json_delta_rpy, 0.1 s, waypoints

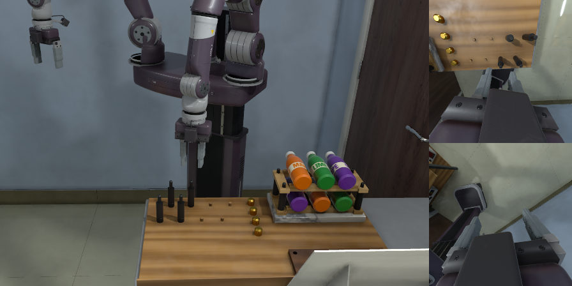R 213 -514 316, 0 0 -100, 0 -100 0, 94. L 351 169 166, 7 2 -100, 30 -95 0, 38. Base. Camera 1273 692 752, -80 -40 -44, -46 89 4

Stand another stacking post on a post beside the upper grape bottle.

{"right": {"position": {"x": 0.4, "y": 0.0, "z": -0.1}}, "left": {"position": {"x": -1.2, "y": -5.5, "z": -19.7}, "rotation": {"roll": -1.0, "pitch": 1.8, "yaw": 6.5}}, "base": {"forward": 0.2, "left": -0.3, "turn_left": -0.1}}
